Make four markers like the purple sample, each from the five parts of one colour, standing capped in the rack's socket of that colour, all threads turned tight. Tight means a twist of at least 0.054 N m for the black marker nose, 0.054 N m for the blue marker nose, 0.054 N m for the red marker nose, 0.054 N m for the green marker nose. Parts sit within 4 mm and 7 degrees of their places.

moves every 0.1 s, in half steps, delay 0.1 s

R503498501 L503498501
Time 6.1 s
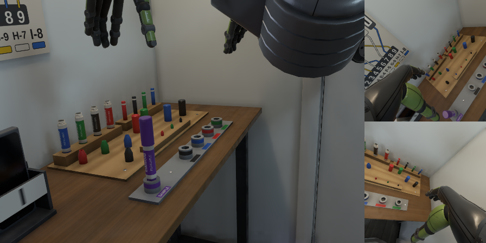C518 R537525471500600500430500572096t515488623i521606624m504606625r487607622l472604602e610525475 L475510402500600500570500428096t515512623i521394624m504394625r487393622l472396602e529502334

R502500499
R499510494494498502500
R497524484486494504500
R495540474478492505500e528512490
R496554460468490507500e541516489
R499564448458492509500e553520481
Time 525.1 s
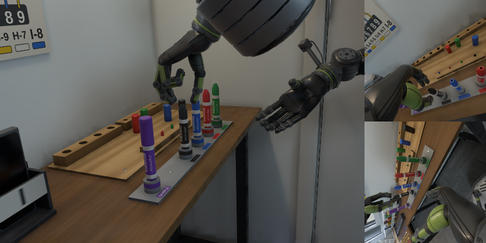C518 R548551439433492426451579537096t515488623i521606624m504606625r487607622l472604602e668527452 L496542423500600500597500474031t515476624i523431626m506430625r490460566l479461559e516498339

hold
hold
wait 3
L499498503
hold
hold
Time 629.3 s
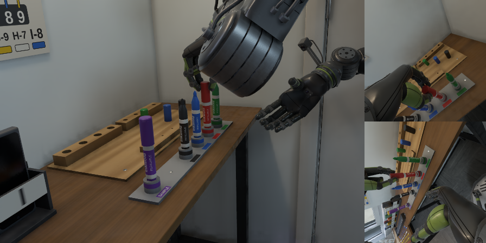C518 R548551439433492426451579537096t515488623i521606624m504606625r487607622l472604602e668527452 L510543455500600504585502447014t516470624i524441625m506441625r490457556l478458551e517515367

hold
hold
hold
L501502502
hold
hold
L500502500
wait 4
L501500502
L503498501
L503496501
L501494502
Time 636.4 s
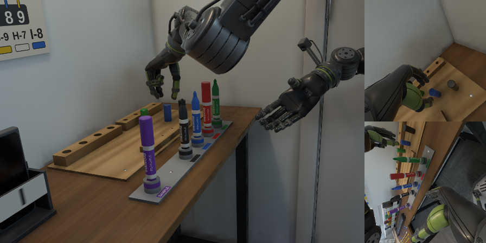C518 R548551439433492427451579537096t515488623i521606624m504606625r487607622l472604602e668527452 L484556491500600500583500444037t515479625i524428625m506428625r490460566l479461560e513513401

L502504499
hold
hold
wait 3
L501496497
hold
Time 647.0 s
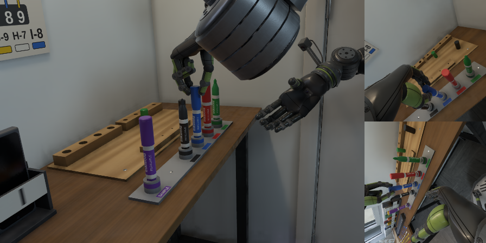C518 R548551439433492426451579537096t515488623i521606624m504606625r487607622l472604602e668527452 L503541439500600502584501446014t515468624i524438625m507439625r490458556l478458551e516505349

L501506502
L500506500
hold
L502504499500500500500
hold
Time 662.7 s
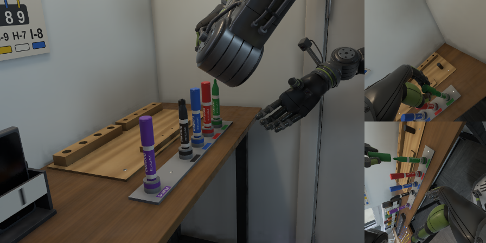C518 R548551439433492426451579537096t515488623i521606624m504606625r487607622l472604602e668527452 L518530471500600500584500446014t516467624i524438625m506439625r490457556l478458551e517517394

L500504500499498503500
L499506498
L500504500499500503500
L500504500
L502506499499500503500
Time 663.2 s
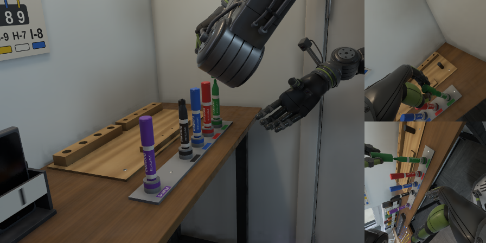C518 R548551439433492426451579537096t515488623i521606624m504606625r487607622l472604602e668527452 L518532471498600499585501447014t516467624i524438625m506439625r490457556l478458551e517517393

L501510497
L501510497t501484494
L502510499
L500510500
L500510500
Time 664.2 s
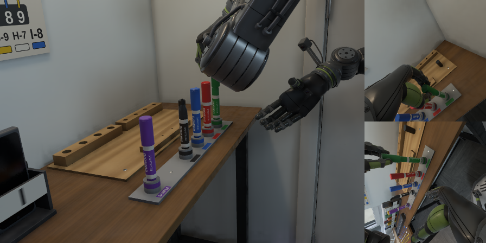C518 R548551439433492426451579537096t515488623i521606624m504606625r487607622l472604602e668527452 L518538471498600499585501447014t516467624i524438625m506439625r490457556l478458551e518518391

L500510500
L502510499
L502508499t500484495
L500506500
L500504500
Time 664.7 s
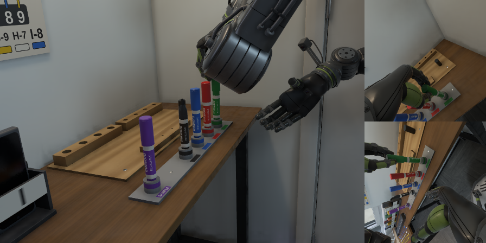C518 R548551439433492426451579537096t515488623i521606624m504606625r487607622l472604602e668527452 L518541471498600499585501447014t515467624i524438625m506439625r490457556l478458551e519519389

L502506499
L503506501
L501506502
L500506500
L500506500
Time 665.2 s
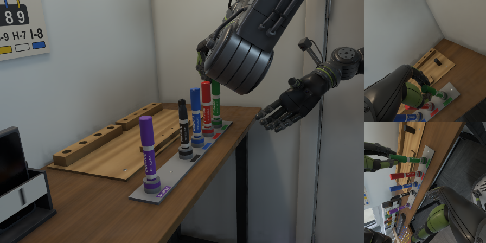C518 R548551439433492426451579537096t515488623i521606624m504606625r487607622l472604602e668527452 L518542471498600499585501447014t515468624i524439625m506439625r490457556l478458551e520519389

L502504499
L504504498
L502504499
hold
hold
L502500499
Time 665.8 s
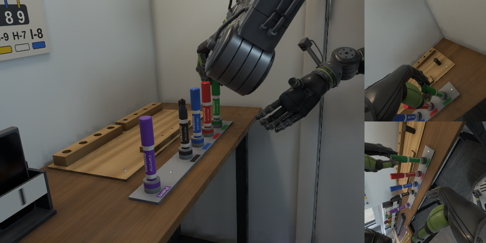C518 R548551439433492426451579537096t515488623i521606624m504606625r487607622l472604602e668527452 L518543471497600499585502447014t515468624i524439625m506439625r490457556l478458551e520519388

L502498499
hold
L500496500
L500494500t503484495m499508496
L503492501
L503494501
hold
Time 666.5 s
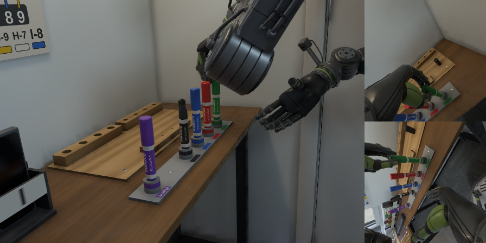C518 R548551439433492426451579537096t515488623i521606624m504606625r487607622l472604602e668527452 L518542471498600499585501447014t516468624i523439625m506439624r490457556l478458551e520519388

hold
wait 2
L500500500e493496499
Lt501483495
hold
hold
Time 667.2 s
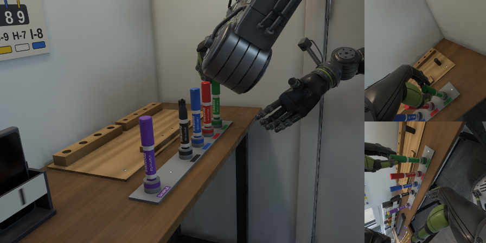C518 R548551439433492426451579537096t515488623i521606624m504606625r487607622l472604602e668527452 L518542471498600499585501447014t516468624i523439625m505439624r490457556l478458551e519519389

hold
hold
L500500500
hold
L500502500
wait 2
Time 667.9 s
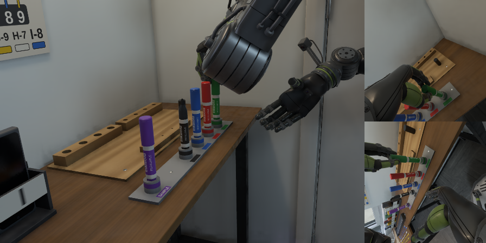C518 R548551439433492426451579537096t515488623i521606624m504606625r487607622l472604602e668527452 L518543471498600499585501447014t516468624i523439625m505439624r490457556l478458551e519519388

Lt500483494
hold
hold
Lt501490497i499505498m500505498
Lt501499500i500501500m500501500
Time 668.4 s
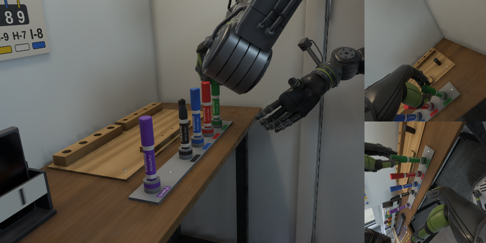C518 R548551439433492426451579537096t515488623i521606624m504606625r487607622l472604602e668527452 L518543471498600499585501447014t515467624i523439625m505439624r490457556l478458551e519519388

Lt501502500i500498500m500499500
Lt500504500i500496500m500496500
Lt500508500i500492500m500492500r500501501l500501501
Lt500510500i500490500m500489500r500501502
Lt500507500i500494500m501493500r500502506l501502505
Lt500503500r500501504l500501503
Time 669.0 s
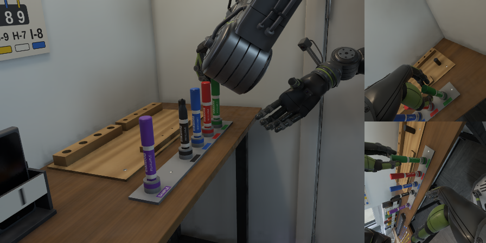C518 R548551439433492426451579537096t515488623i521606624m504606625r487607622l472604602e668527452 L518543471498600499585501447031t515476624i524430625m505431625r490458557l478459552e519519388

Lr500503504l501501506
Lr500501505
Ll501501504
Lm500500501
hold
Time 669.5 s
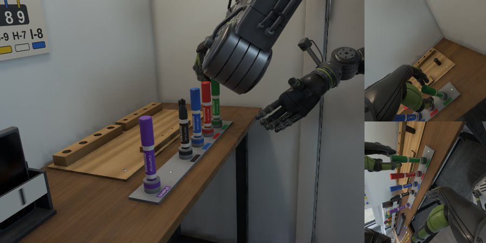C518 R548551439433492426451579537096t515488623i521606624m504606625r487607622l472604602e668527452 L518543471498600499585501447037t515479624i524428625m506428625r490460565l479461559e519519388

Lr500500501
hold
L503496501
L502490499
L502482499
L500472500
L499466503
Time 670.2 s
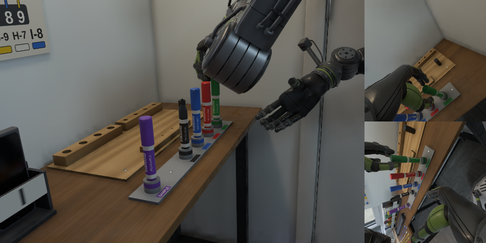C518 R548551439433492426451579537096t515488623i521606624m504606625r487607622l472604602e668527452 L518540471498600499585501447037t515479624i524428625m506428626r490460566l479461559e519518390

L497466503500502500500
L495474509
L485484522500502500500
L478494534500502500500
L474502540500504500500
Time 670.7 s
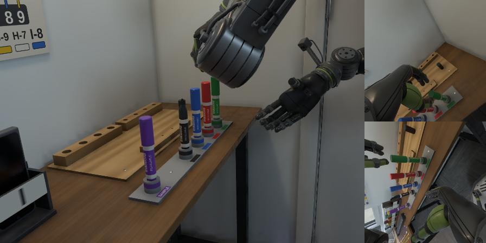C518 R548551439433492426451579537096t515488623i521606624m504606625r487607622l472604602e668527452 L516534473498600499584501446037t515479624i524428625m506428626r490460566l479461559e517517393

L470506541500504500500
L469508544502504499500
L469508548502504499500e490486526
L468510547502504499500
L469516544502504499500
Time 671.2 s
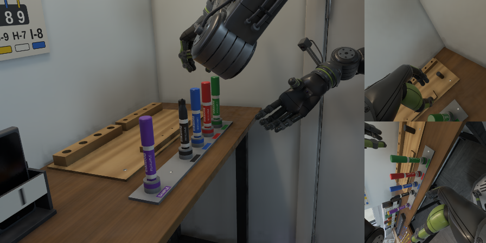C518 R548551439433492427451579537096t515488623i521606624m504606625r487607622l472604602e668527452 L506537487499600499582500442037t515479624i524428625m506428626r490460566l479461559e515513402

L470526541502504499500
L471532539
L474536535502504499500
L479538531
L481538526501504502500
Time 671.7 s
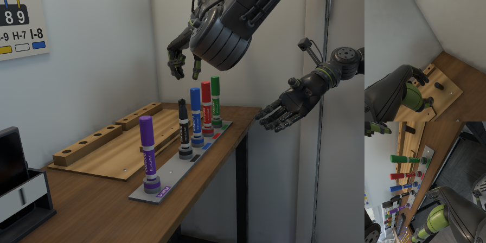C518 R548551439433492427451579537096t515488623i521606624m504606625r487607622l472604602e668527452 L499544497500600499580500440037t515479624i524428625m506428626r490460566l479461559e515512407

L482538523501504502500
L487536515502504499500
L492536508
L499534503
L502526499501502502500
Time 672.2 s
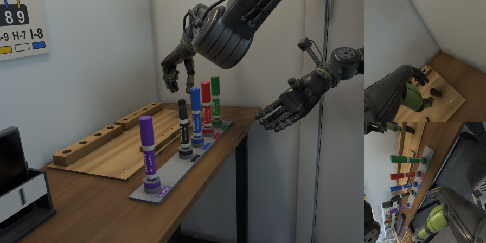C518 R548551439433492427451579537096t515488623i521606624m504606625r487607622l472604602e668527452 L494556503500600499578499437037t515479624i524428625m506428626r490460566l479461559e517513410

hold
hold
L502498499
hold
L502500499
L502506499
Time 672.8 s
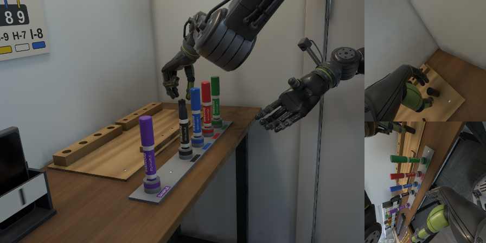C518 R548551439433492426451579537096t515488623i521606624m504606625r487607622l472604602e668527452 L494559503500600500577500436037t515479624i524428625m506428626r490460566l479461559e518513410

L501512497
L503516497
L503516497502500499500
L504516498
L501512497
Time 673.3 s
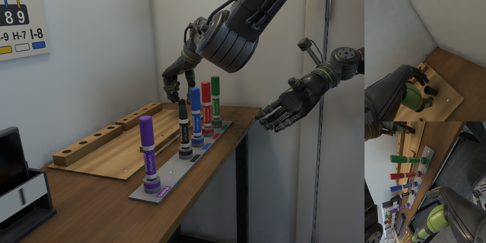C518 R548551439433492426451579537096t515488623i521606624m504606625r487607622l472604602e668527452 L495563503500600500577500436037t515479624i524428625m506428626r490460566l479461559e519514410

hold
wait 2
L502498499
Lt500496500i500502501m500504500
Lt500494500i500504501m500506500
Li500505500m500506500
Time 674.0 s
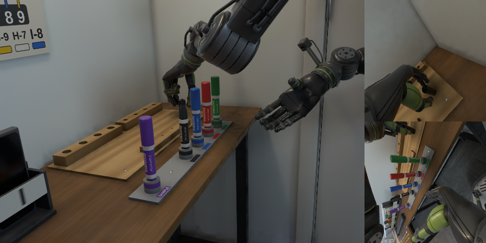C518 R548551439433492426451579537096t515488623i521606624m504606625r487607622l472604602e668527452 L495565502500600501577500436031t515476624i524430626m506431626r490460566l479461559e519515409

Lt500495500i500507500m500506500
Lt500495500i500507500m500506500
Li500506500m500506500
Lt500496500i500507500m500506500
Lt500500499i500507499m500501499
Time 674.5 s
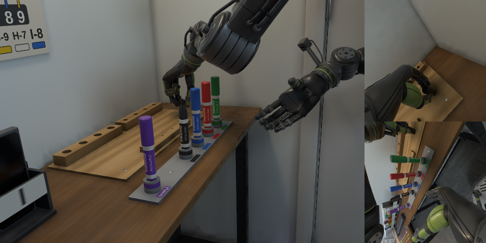C518 R548551439433492426451579537096t515488623i521606624m504606625r487607622l472604602e668527452 L495565502500600500577500436018t515471625i524438626m506438626r490460566l479461559e519515409

Lt500496499i500503499m500502499
Lt501489497i499503498m500505498r500500498l500500499
Lt502484496i499504498m500506497r500500497l500500497
Li499505498l501500497
Lt501487496i499506498m499507497r500500497
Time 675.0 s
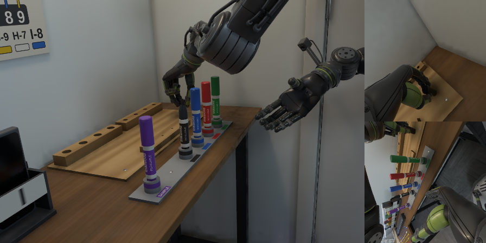C518 R548551439433492426451579537096t515488623i521606624m504606625r487607622l472604602e668527452 L495565502500600500577500436015t515469624i524440626m507440625r490460564l479461557e519515409

Li499507498r500500497l501499497
hold
Lt501487496r500500497l500500498
Li498507498r500500497l500500498
Lt501486496l500500498
Lm500508497r500499498
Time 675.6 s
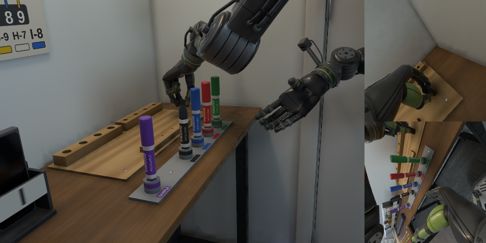C518 R548551439433492426451579537096t515488623i521606624m504606625r487607622l472604602e668527452 L495565502500600500577500436014t516469624i524440626m506440625r490460559l479461554e519515409

hold
Li499508497l500499499
Lt500485496r499499499
hold
Lt501484495r499499499l500499499
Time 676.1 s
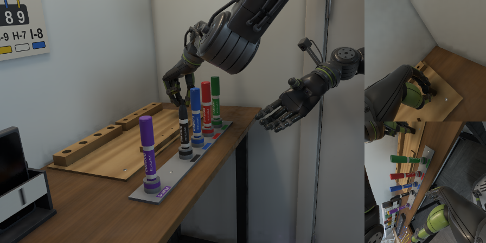C518 R548551439433492426451579537096t515488623i521606624m504606625r487607622l472604602e668527452 L495565502500600501577500436014t515469624i524440625m506440625r490459557l479459552e519515409

hold
Lt501483495m499508496r500499499
L502492499m499509496r500498499e492494501
L502486499i498508498
L502476499i498508497
